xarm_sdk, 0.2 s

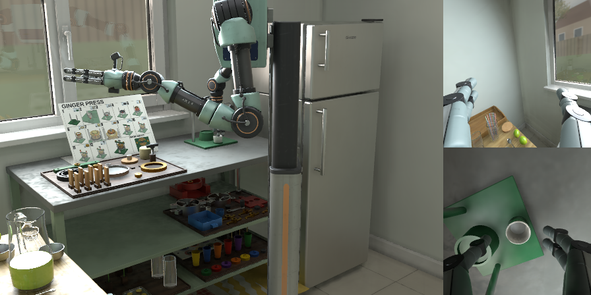R 173 -689 76, -1 0 -100, -35 94 1, 86, tips 0 -52 146, 12 51 147, -12 51 147. L 548 249 467, 100 -2 9, -1 -98 -18, 126, tips 0 75 145, 12 -74 147, -12 -74 147. Base. Camera 24 1784 650, 5 -96 -26, -100 -5 -1
right.set_servo_cartesian([173.5, -689.1, 76.4, 179.6, -0.3, -159.5])
right.set_gripper_position(579)
right.move_thumb(0.0, -52.3, 145.8)
right.move_index(11.5, 50.8, 147.3)
right.move_middle(-11.5, 50.6, 147.3)
left.set_servo_cartesian([547.7, 249.3, 467.1, -64.0, -78.6, -116.9])
left.set_gripper_position(850)
left.move_thumb(0.0, 75.1, 145.4)
left.move_index(11.5, -74.1, 146.5)
left.move_middle(-11.5, -74.1, 146.5)
base.move(0.0, 0.0, 0.0)

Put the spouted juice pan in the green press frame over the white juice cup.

right.set_servo_cartesian([189.4, -682.0, 88.3, 176.3, -2.0, -163.0])
right.set_gripper_position(850)
right.move_thumb(0.0, -75.7, 145.3)
right.move_index(11.5, 69.9, 147.2)
right.move_middle(-11.5, 73.8, 146.4)
left.set_servo_cartesian([548.1, 249.2, 466.9, -64.4, -78.6, -116.5])
base.move(0.0, -0.1, 0.0)
